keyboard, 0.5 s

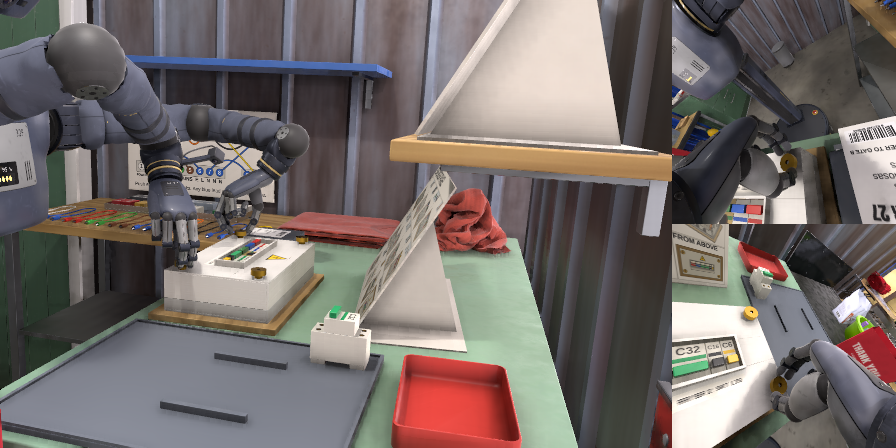R -254 266 979, 0 100 0, 47 0 -88, 25, tips 16 29 123, 23 69 125, 6 69 124, -10 40 65, -21 39 59. L -195 265 1248, 0 100 0, 99 0 15, 25, tips 16 -29 123, 23 -69 125, 6 -69 124, -10 -40 65, -21 -39 59. Base. Camera 1192, 1 19 98, 100 -5 0

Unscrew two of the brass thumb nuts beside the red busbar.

R> f4 q1 x25 thumb 2 17 -7 index -2 -11 -3 middle -1 -10 -3 ring 0 -1 0 little -1 -1 0 L> f3 s1 q1 x25 thumb 2 -19 -7 index -2 11 -2 middle 0 12 -3 little 0 1 -1
